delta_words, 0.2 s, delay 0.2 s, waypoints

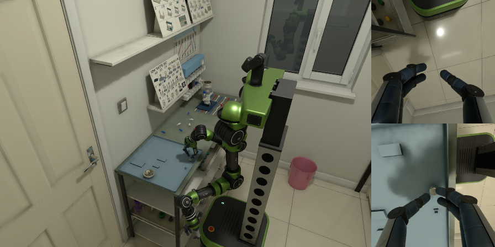R 34 1140 1296, 0 100 0, 90 0 -45, 11, tips 0 -14 146, 12 13 146, -12 15 147. L 37 1306 803, 0 100 0, 69 0 -73, 26, tips 0 22 146, 12 -21 146, -12 -21 146. Base. Camera 1980, 0 56 83, 100 0 0

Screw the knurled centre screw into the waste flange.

R right 1 down 14 close 6t500505498i500497500m500496499 L right 0 close 1i500500500m500500500 B500500500
